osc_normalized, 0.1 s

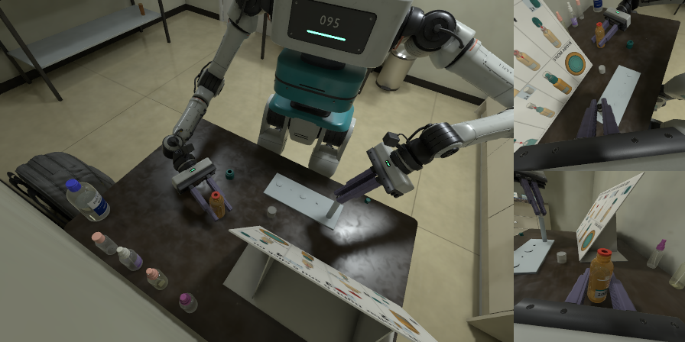R 534 -120 36, 41 86 -31, 90 -43 0, 41. L 396 184 132, 28 -51 -82, -88 -47 0, 12. Base. Camera 828 73 695, -58 -19 -79, -38 92 6

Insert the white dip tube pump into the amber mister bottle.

[0.000, 0.000, 0.000, 0.000, 0.000, 0.000, 0.45, 0.000, 0.000, 0.000, 0.000, 0.000, 0.000, 0.85, 0.000, 0.000, 0.000]
